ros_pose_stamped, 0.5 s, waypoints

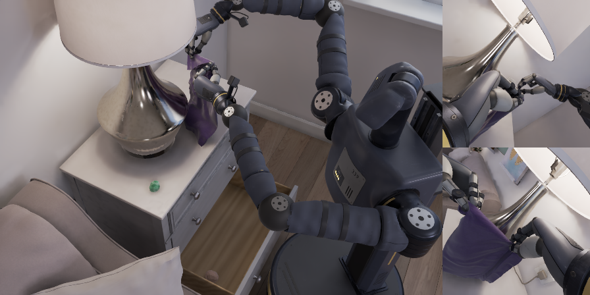R 422 -562 1057, 33 6 -94, 93 18 34, 0, tips 18 40 125, 25 52 126, 7 49 126, -10 43 55, -22 42 51. L 395 -439 1088, -43 -90 -8, -90 43 -8, 0, tips 14 -38 125, 24 -48 125, 7 -48 126, -10 -43 56, -22 -42 51. Camera 692 661 2007, -19 -63 -75, -96 28 1
right_pose: {position: {x: 0.4217, y: -0.5617, z: 1.0575}, orientation: {x: 0.629, y: 0.759, z: 0.131, w: 0.109}}
right_gripper: {position: 0.0000}
right_thumb: {thumb_x: 0.0176, thumb_y: 0.0398, thumb_z: 0.1252}
right_index: {index_x: 0.0249, index_y: 0.0525, index_z: 0.1260}
right_middle: {middle_x: 0.0067, middle_y: 0.0487, middle_z: 0.1265}
right_ring: {ring_x: -0.0099, ring_y: 0.0432, ring_z: 0.0553}
right_little: {little_x: -0.0219, little_y: 0.0417, little_z: 0.0505}
left_pose: {position: {x: 0.3945, y: -0.4390, z: 1.0885}, orientation: {x: 0.369, y: -0.637, z: 0.384, w: 0.558}}
left_gripper: {position: 0.0000}
left_thumb: {thumb_x: 0.0143, thumb_y: -0.0382, thumb_z: 0.1251}
left_index: {index_x: 0.0236, index_y: -0.0478, index_z: 0.1249}
left_middle: {middle_x: 0.0066, middle_y: -0.0483, middle_z: 0.1262}
left_ring: {ring_x: -0.0101, ring_y: -0.0432, ring_z: 0.0557}
left_little: {little_x: -0.0218, little_y: -0.0416, little_z: 0.0509}

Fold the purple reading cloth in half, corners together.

right_pose: {position: {x: 0.3754, y: -0.5646, z: 1.0350}, orientation: {x: 0.644, y: 0.756, z: 0.090, w: 0.074}}
right_thumb: {thumb_x: 0.0171, thumb_y: 0.0587, thumb_z: 0.1181}
right_index: {index_x: 0.0213, index_y: 0.0427, index_z: 0.1221}
right_middle: {middle_x: 0.0052, middle_y: 0.0393, middle_z: 0.1212}
right_ring: {ring_x: -0.0102, ring_y: 0.0431, ring_z: 0.0552}
right_little: {little_x: -0.0215, little_y: 0.0417, little_z: 0.0506}
left_pose: {position: {x: 0.3523, y: -0.4414, z: 1.0670}, orientation: {x: 0.364, y: -0.660, z: 0.372, w: 0.541}}
left_thumb: {thumb_x: 0.0196, thumb_y: -0.0742, thumb_z: 0.1065}
left_index: {index_x: 0.0180, index_y: -0.0310, index_z: 0.1170}
left_middle: {middle_x: 0.0035, middle_y: -0.0302, middle_z: 0.1147}
left_ring: {ring_x: -0.0102, ring_y: -0.0435, ring_z: 0.0555}
left_little: {little_x: -0.0214, little_y: -0.0416, little_z: 0.0509}
